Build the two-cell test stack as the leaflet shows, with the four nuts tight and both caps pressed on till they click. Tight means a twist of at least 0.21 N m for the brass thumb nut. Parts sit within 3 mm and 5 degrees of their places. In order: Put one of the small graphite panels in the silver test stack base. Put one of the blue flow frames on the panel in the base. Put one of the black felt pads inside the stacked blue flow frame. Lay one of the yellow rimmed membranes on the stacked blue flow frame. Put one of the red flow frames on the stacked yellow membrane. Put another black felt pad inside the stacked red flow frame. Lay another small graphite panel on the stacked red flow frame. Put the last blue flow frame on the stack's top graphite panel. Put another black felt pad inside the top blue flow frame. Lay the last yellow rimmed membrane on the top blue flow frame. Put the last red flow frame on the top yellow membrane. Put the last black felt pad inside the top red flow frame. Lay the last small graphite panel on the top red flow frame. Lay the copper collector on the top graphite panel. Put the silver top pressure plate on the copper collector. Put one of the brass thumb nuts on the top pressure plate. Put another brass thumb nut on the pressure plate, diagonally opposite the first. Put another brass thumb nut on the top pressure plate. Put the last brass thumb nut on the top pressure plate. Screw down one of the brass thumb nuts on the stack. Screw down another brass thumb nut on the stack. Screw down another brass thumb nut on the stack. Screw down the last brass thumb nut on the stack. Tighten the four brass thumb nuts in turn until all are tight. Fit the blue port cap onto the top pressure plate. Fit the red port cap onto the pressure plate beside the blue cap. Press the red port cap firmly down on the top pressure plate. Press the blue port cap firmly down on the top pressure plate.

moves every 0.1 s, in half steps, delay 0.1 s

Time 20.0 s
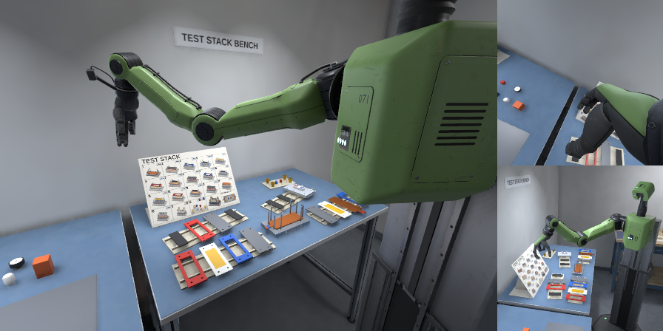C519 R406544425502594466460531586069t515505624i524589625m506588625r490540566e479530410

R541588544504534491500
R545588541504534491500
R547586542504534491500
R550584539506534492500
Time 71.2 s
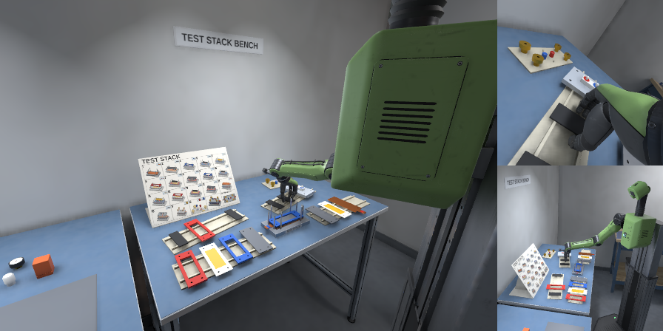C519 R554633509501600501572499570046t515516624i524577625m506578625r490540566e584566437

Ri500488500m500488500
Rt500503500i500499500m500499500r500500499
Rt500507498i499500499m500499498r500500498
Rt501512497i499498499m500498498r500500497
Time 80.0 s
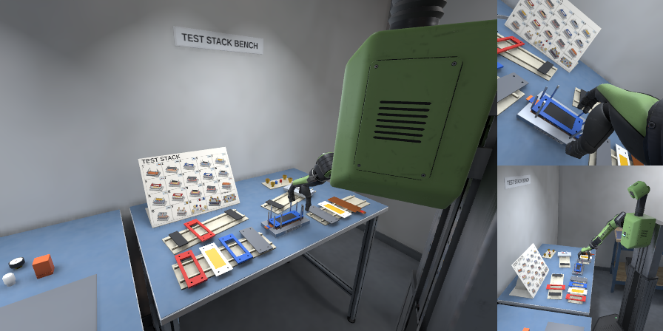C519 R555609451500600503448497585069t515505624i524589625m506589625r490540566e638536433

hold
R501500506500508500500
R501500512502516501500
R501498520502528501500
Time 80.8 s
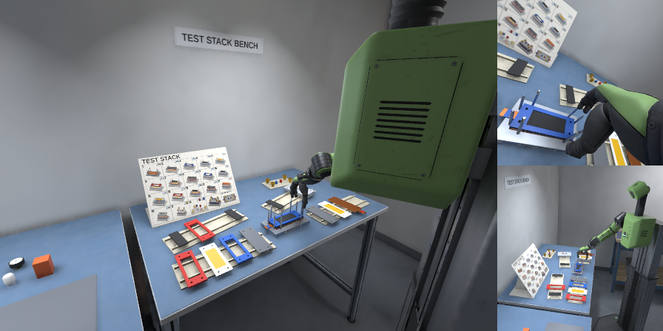C519 R556608458500600505482495598069t515505624i524589625m506589625r490540566e634550426

R501494529500544500500
R501494529500544500500
R500492525500540500500
R500494518500530498500
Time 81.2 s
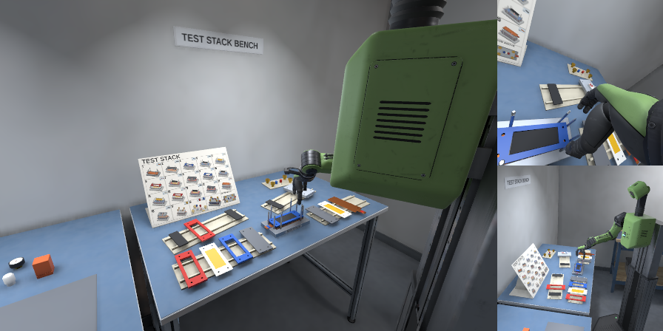C519 R555607464501600504514495599069t515505624i524589625m506589625r490540566e625560424

R501496512500520498500
hold
R500498502
hold
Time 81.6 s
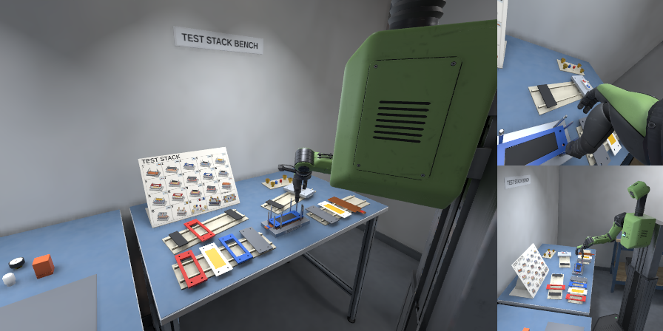C519 R556607465502600504523496597069t515505624i524589625m506589625r490540566e622562424

R500498500
B500500498
B500500489
B500500473
R502500500 B500500456
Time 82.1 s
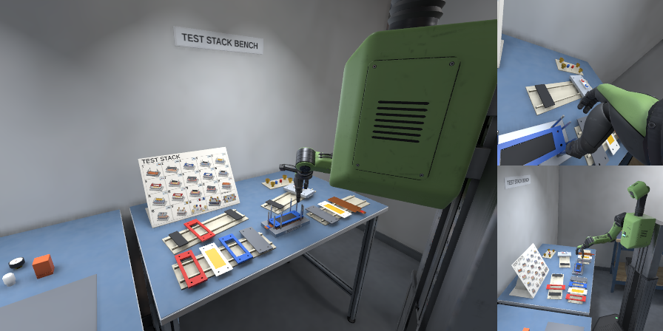C519 R560606466503600504526496596069t515505624i524589625m506589625r490540566e625562422

R504500499 B500500443
B500500438
B500500442
R500500500500502500500 B500500452
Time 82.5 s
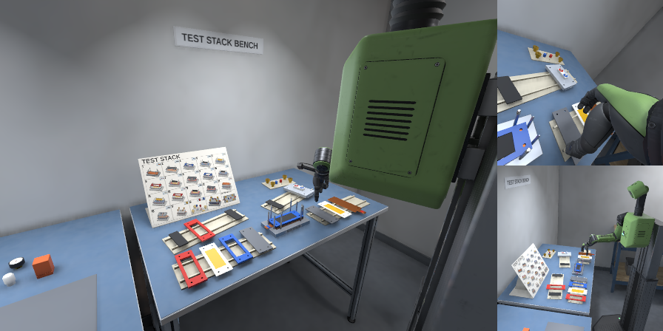C519 R583607466503600504543496590069t515505624i524589625m506589625r490540566e639562412

R498500500 B500500467
R496500501500500500500
R496498501
hold
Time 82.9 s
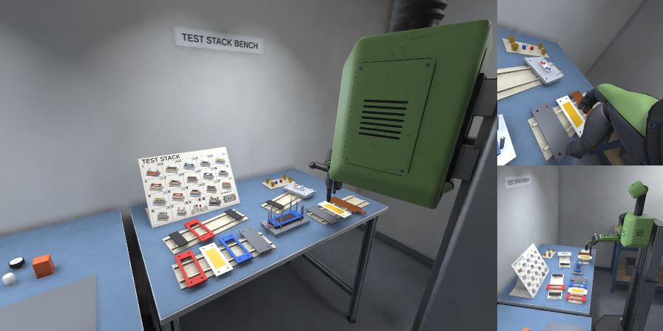C519 R591606465503600503549496587069t515505624i524589625m506589625r490540566e643562407

hold
hold
hold
R509512512500508500500
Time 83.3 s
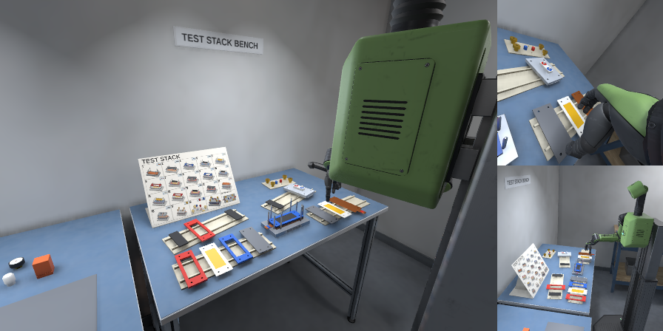C519 R590606465503600503548496587069t515505624i524589625m506589625r490540566e643562408

R519526526500518500500
R531546544500530500500
R542560558500540500500
R550564562502546500500
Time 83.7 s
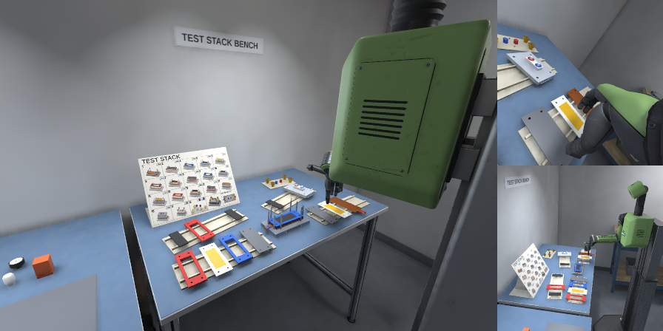C519 R596616474504600502565496576069t515505624i524589625m506589625r490540566e638565410

R551560558502544500500
R541546544502534501500
R527528528502522501500
R515512513502512500500
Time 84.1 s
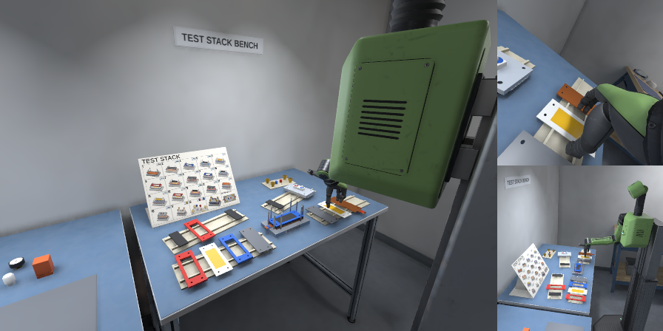C519 R605626484504600502583496556069t515505624i524589625m506589625r490540566e631568414

hold
R502498500
hold
hold
hold
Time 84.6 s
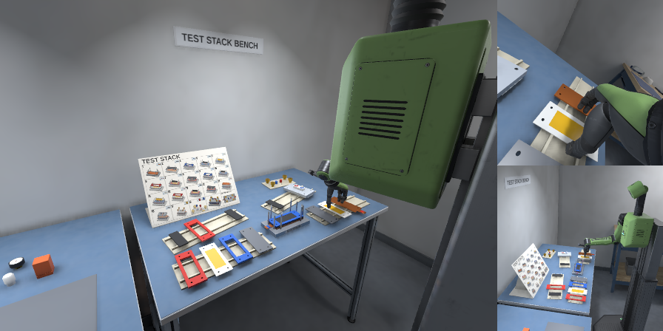C519 R605627484504600502584495554069t515505624i524589625m506589625r490540566e631568414

R500508500
R500516502499498502500
R500526502
R500530500499500504500
R498524500
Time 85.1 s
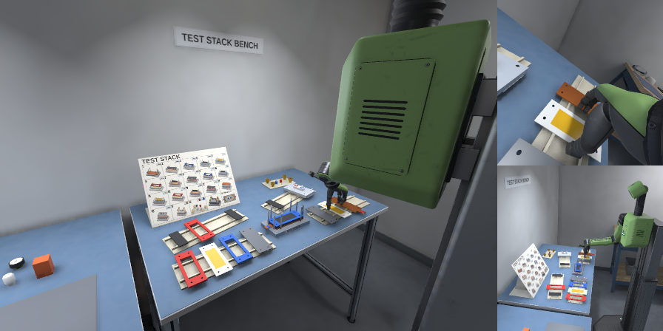C519 R606631485503600501583497555069t515505624i524589625m506589625r490540566e630569413

R500516500499500502500
hold
hold
hold
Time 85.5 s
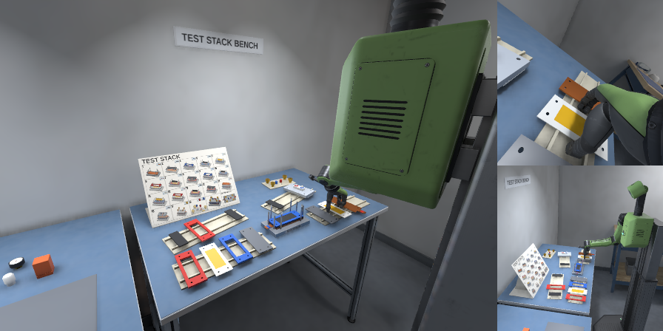C519 R606634485501600501583499555069t515505624i524589625m506588625r490540566e629569413

Rt500505500i500495500m500496500
Rt500513500i500487500m500488500
Ri500487500m500488500
Rt500503500i500498500m500499500
Rt500507500i499500500m500500499r500501498
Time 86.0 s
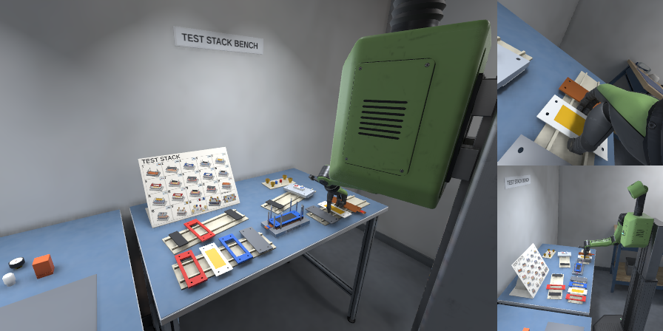C519 R606634485501600501583499555054t515511624i524580625m506580626r490540566e629569413

Rr500500497
Rt501508499i500496500m500497499
Rm500496500r500500497
Ri500495500r500500497
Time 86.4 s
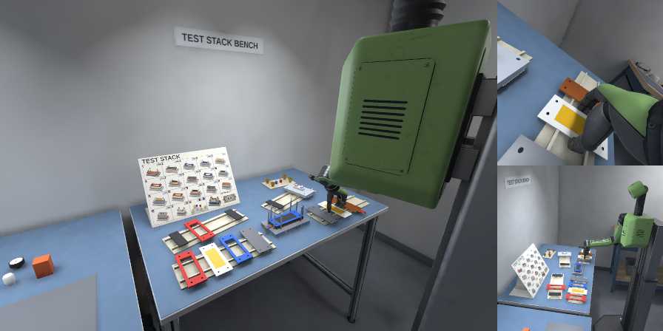C519 R606634485501600501583499555054t515513624i524582625m506582625r490540563e629569413

hold
Rt500507500r500501497
R498494500
R498486499501500498500
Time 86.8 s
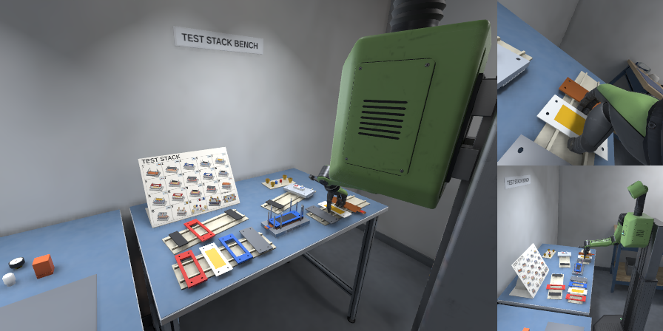C519 R605633485501600501583499555054t515512624i524581626m506582626r490541559e629569413

R498472499501498498500r500501498
R494462499501494496500
R481458498499482496500
R464458496497470497500
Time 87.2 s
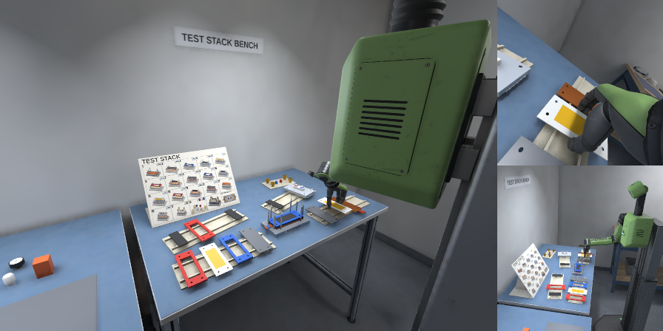C519 R604626485504600502580496560054t515512624i524581626m506582626r490542557e632568414

R443456493496458499500
R426454491496452501500
R414454485499448504500
R407456481499448506500
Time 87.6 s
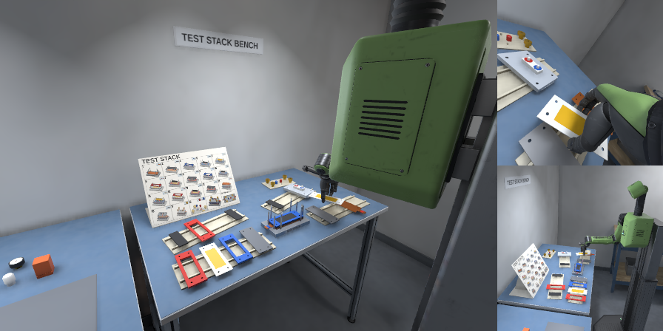C519 R589616483503600501554498584054t515512624i524581626m506582626r490542557e632568413

R406460475499448506500
R405466471499448506500
R407476464499448506500
R408486460501448504500
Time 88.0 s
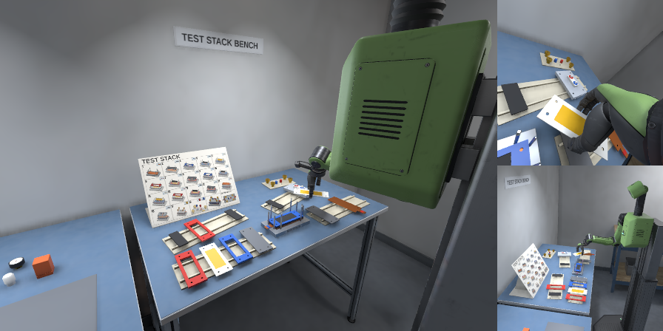C519 R569608476499600501518499598054t515512624i524581626m506582626r490542557e626573409

R407492454501446504500
R406496450501446504500
R406498448503448503500
R407498446505448503500
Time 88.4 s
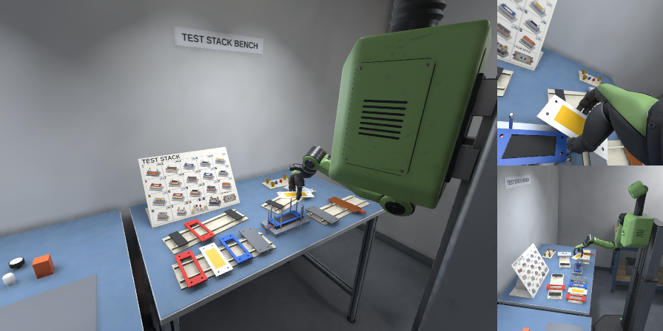C519 R549607466496600501479498598054t515512624i524581626m506582626r490542557e615580400

R407500444507448504500
R409502444509450504500
R410502441511454502500
R417500444511458502500
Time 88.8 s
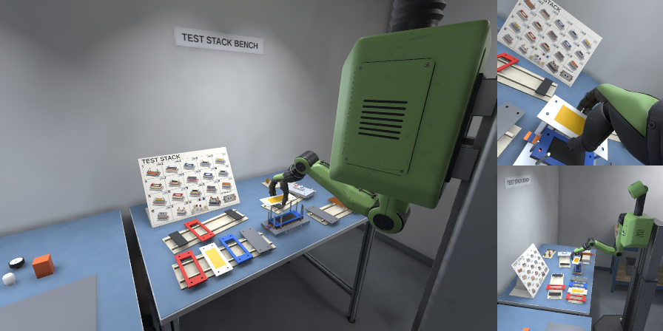C519 R530607455493600506445491583054t515512624i524581626m506582626r490542557e600586387

R436500456509468502500
R458498471507480503500
R480500484502490501500
hold
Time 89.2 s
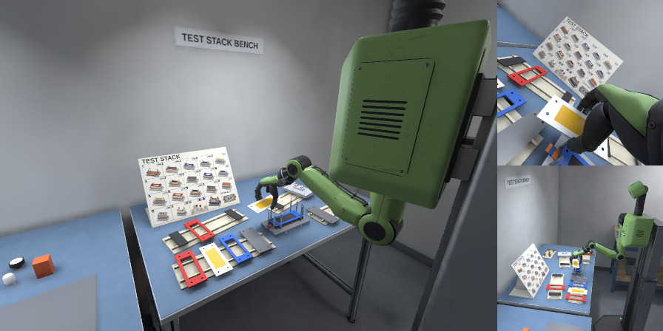C519 R520607448491599510431486572054t515512624i524581626m506582626r490542557e591586379

hold
hold
B500500495
B500500481
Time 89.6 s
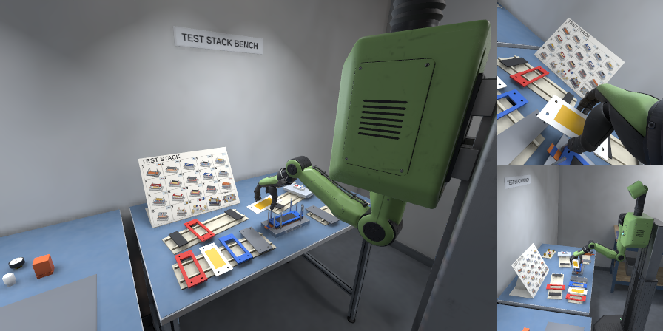C519 R520607448491599510432487572054t515512624i524581626m506582626r490542557e591586379

B500500463
R502498501 B500500449
B500500445
B500500451
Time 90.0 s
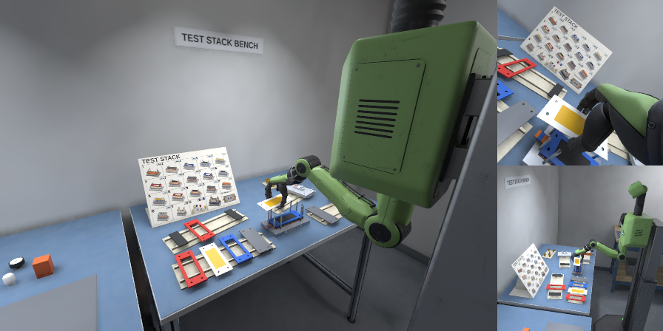C519 R536607455492599511442487580054t515512624i524581626m506582626r490542557e597586376

B500500466
B500500485
R498500499
hold
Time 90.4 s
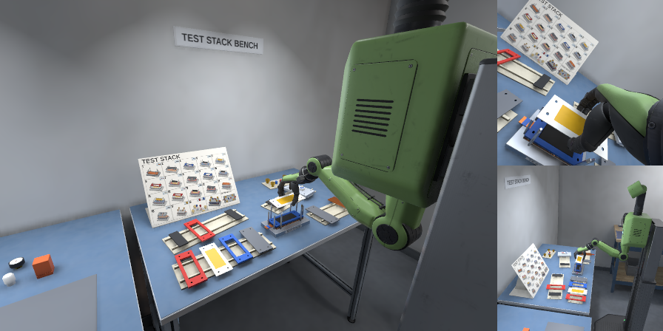C519 R543607456493599511447487584054t515512624i524581626m506582626r490542557e599586374

hold
hold
hold
R500510502
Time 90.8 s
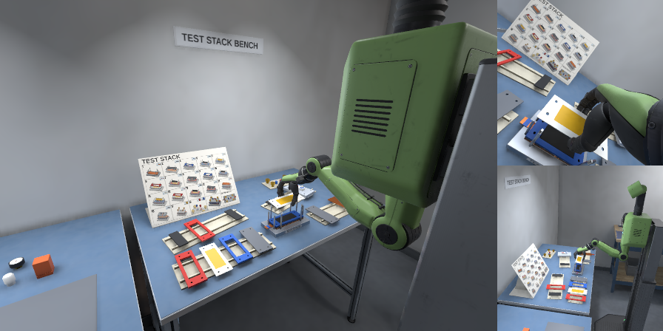C519 R543607456493599511447487584054t515512624i524581626m506582626r490542557e599586374

R499520504500502502500
R499524504
R500524502
R500516500
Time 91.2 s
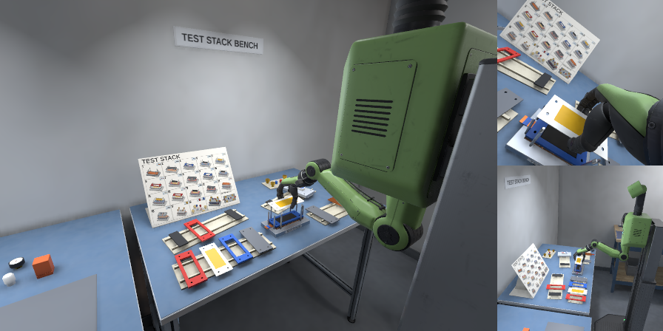C519 R543611457492599512448486584054t515512624i524581626m506582626r490542557e600586374

R500510500
R501504498
R503502495
R503504495497500497500
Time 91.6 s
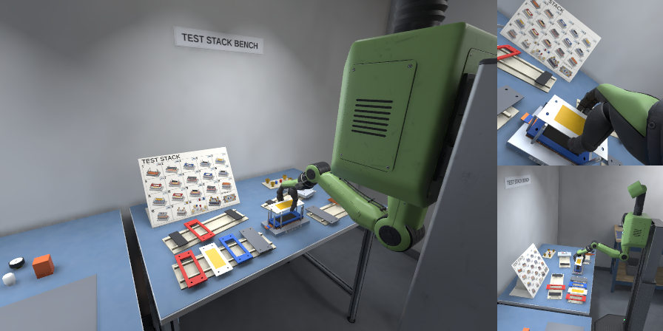C519 R543613457492599512448486584054t515512624i524581626m506582626r490542557e601586373

R500504500493500496500
R499504502493500496500
R497504503
R499502502
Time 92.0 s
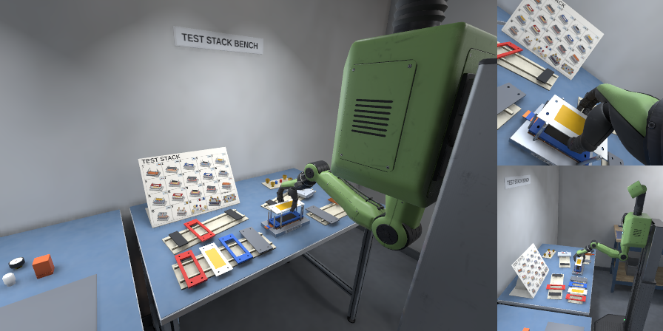C519 R543614457495600508447491585054t515513624i524582626m507582626r490542557e599586375

hold
hold
hold
R500504500505500503500
R500510498510500506500
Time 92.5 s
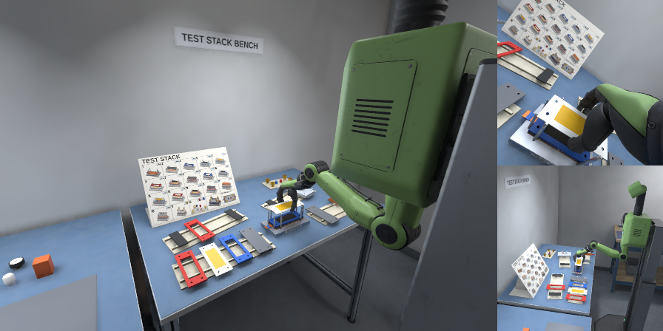C519 R543614457495600508448490585054t515512624i524581626m506582626r490542557e600586374

R501510498507500504500
R501506498
R501508498
R500512500497500497500
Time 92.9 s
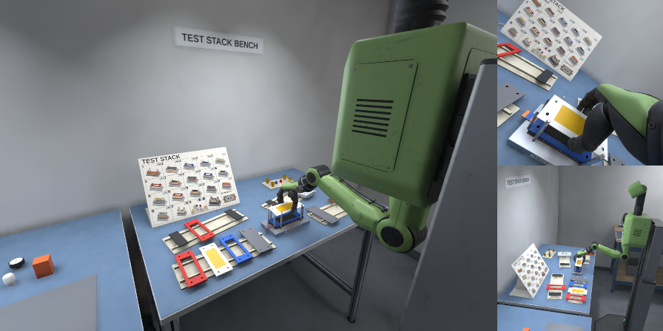C519 R543616457492599512448485584054t515512624i524581626m506582626r490542557e601586372

R499512502488500493500
R497512505483500490500
R497520503486500491500
R498530500
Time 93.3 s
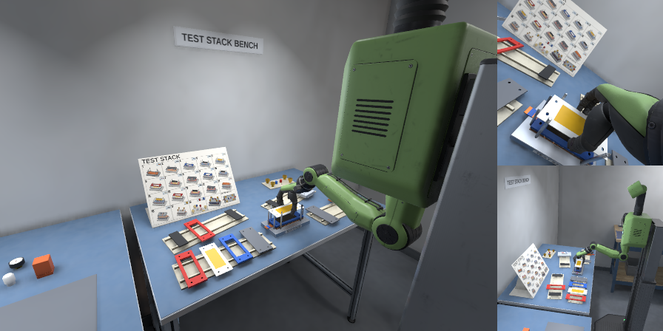C519 R543619457497600504447495585054t515512624i524581626m506582626r490542557e598586376

R500536500
R502536500
R502528500
R500518500
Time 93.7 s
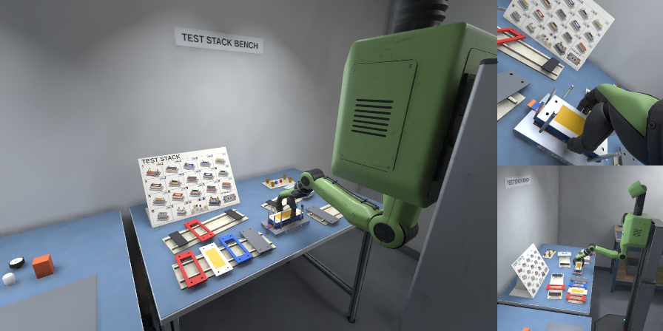C519 R543626457499600502447498585054t515512624i524581626m506582626r490542557e599586376

R500508500
hold
hold
Rt501504500i500498500m500499500
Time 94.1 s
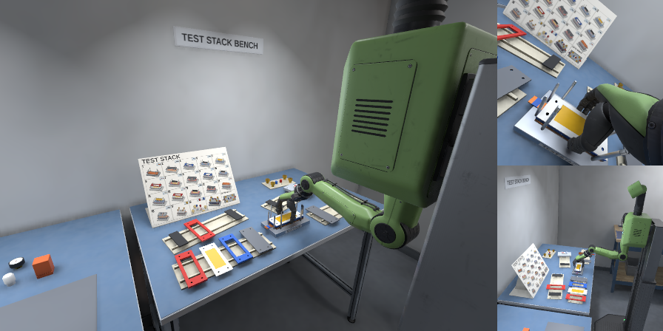C519 R543628457498600502447497585054t515512624i524581626m506582626r490542557e599586376

Rt500499500i500499500m500499500
Rt500498500i500502500m500502500
Rt500497500i500503500m500503500
Rt500497500i500505500m500505500
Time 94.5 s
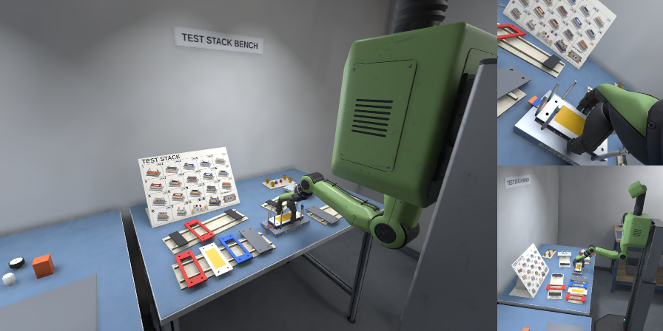C519 R543628457498600502447497585058t515510625i524583626m507583626r490542557e599586376

Rt500495500i500505500m500506500r500499502
Ri500504500r500499505
Rr500499505
Rr500499506
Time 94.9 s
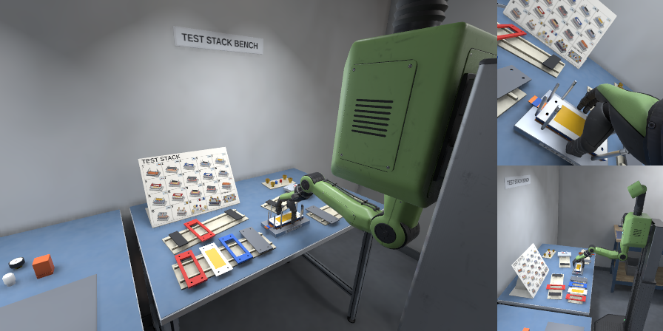C519 R543628457498600502447497585068t515506625i524588626m507589626r490541561e599586376

hold
R498496500r500500503
R498490500
R500474500r500500501
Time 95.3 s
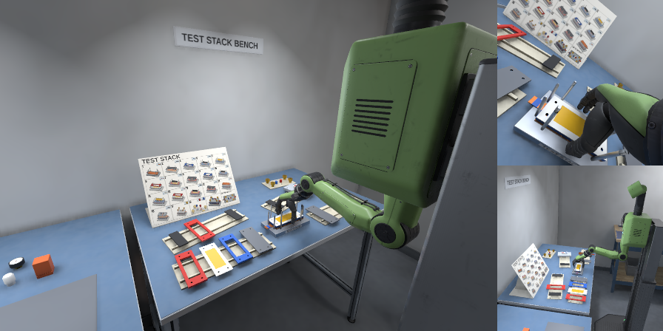C519 R543627457498600502447497585069t515505625i524588626m507589626r490540565e599586376

R500454500
R500438500
R500432500
R500438498
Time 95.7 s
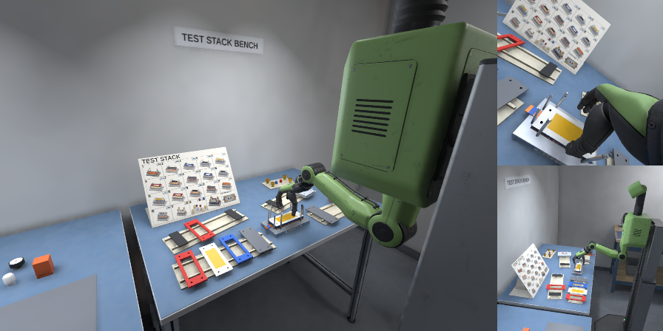C519 R543615457498600502447497585069t515505625i524588626m507589626r490540566e597586378

R500454500
R500474500
R500490500
hold
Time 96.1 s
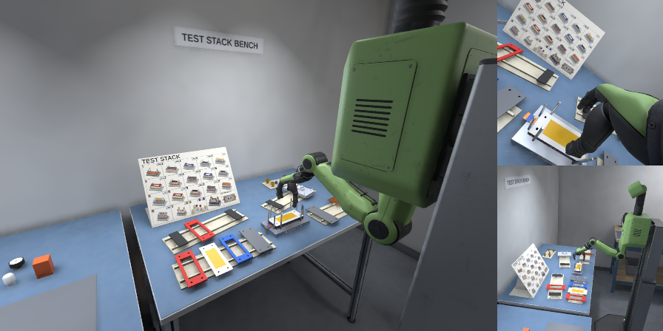C519 R543608457498600502447497585069t515505625i524588626m507589626r490540566e596586379

hold
B500500501
B500500507
B500500516
B500500525
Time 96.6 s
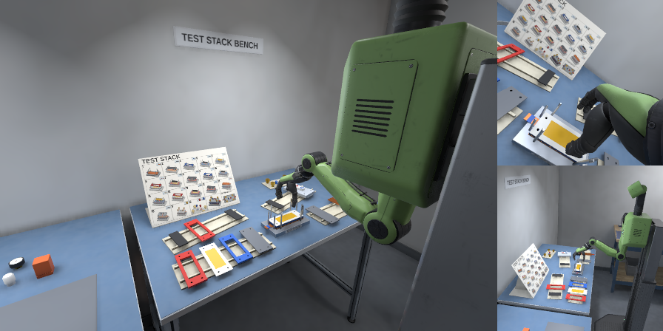C519 R541608456498600502445497584069t515505625i524588626m507589626r490540566e595586380

R498500500 B500500533
B500500541
B500500548
R498500499 B500500554
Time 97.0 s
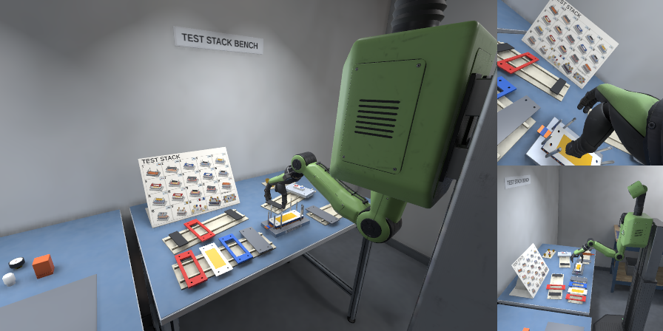C519 R527608451498600502436497577069t515505625i524588626m507589626r490540566e590586382

B500500560
B500500566
B500500571
B500500575
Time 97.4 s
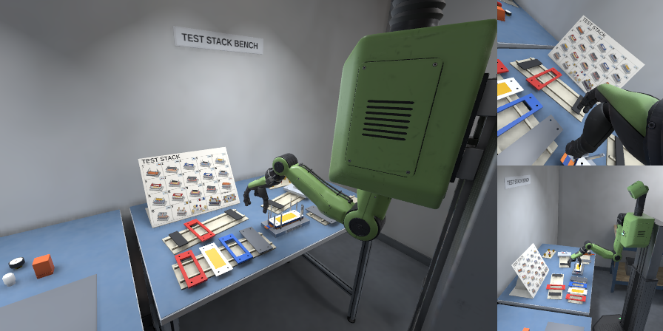C519 R505608440498600501422497563069t515505625i524588626m507589626r490540566e581586385

B500500578
B500500581
B500500582
B500500583
